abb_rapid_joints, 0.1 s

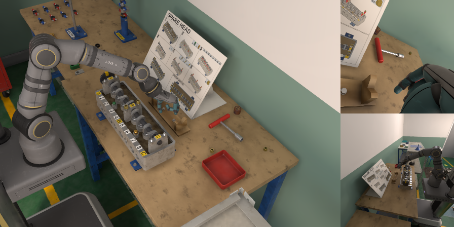R joints -16 17 -31 108 -21 26 47, 518 -137 123, 0 0 -100, 75 -67 0, 30, tips 13 10 105, 13 68 106, 5 36 63. Torso joints 485. Base. Camera -21 -940 1101, 39 58 -72, 84 -55 2
MoveAbsJ [-15.7,16.7,-30.5,108.2,-21.2,26.3,47.0], vmax, fine, tool0;
g_MoveTo 29.6;
Set_thumb [12.9,9.9,104.7];
Set_index [13.2,67.7,105.6];
Set_middle [5.4,36.4,62.6];
Set_torso [485.2];
Set_base [0.0,0.0,0.0];

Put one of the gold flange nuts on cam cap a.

MoveAbsJ [-15.7,16.7,-30.6,108.2,-21.3,26.3,47.1], vmax, fine, tool0;
g_MoveTo 29.4;
Set_thumb [13.0,10.4,104.7];
Set_index [13.2,67.8,105.6];
Set_middle [5.4,36.4,62.7];
Set_base [2.5,23.5,0.0];
